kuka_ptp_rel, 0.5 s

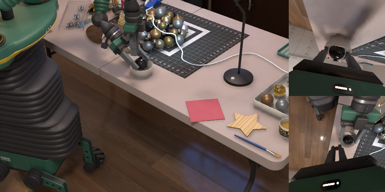R joints -21 53 11 67 -10 61 32, 560 54 884, 0 0 -100, 0 100 0, 14. L joints 34 67 37 127 -6 -51 -43, 563 117 790, 78 -25 -58, 31 95 0, 67. Torso joints 606. Base. Camera 1124 -1496 1882, -26 76 -60, 95 30 -4

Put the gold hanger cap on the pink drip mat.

R: PTP_REL {A1 0.07, A2 -0.03, A3 0.01, A4 0.09, A5 -0.01, A6 -0.07, A7 -0.05}
R: GRIP(0.0)
L: PTP_REL {A1 1.37, A2 -1.93, A3 0.19, A4 3.46, A5 -0.31, A6 -1.21, A7 0.31}
